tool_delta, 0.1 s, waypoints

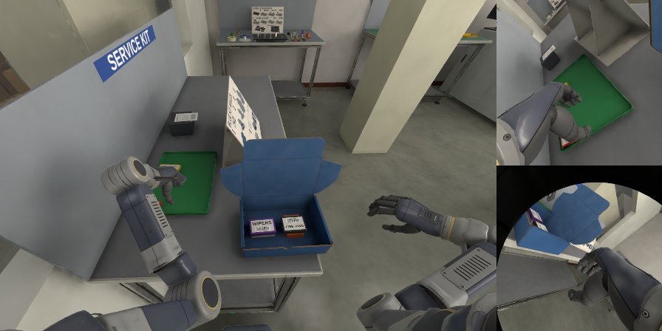R 395 536 306, -29 87 40, -69 -48 53, 44, tips 15 18 125, 21 76 126, 4 77 126, -13 77 122, -27 79 109. L -244 525 398, 1 100 -1, -3 -1 -100, 54, tips 15 -15 124, 21 -82 125, 4 -84 125, -13 -86 122, -26 -83 111. Base. Camera 1474, 0 71 71, 100 0 0

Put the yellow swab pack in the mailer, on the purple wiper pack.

R500500500501500501499t500500500i500500500m500499500r500499500l500500500 L476454508501500499506t500505500i500498500m500501500r500500500l499497499 B500500500
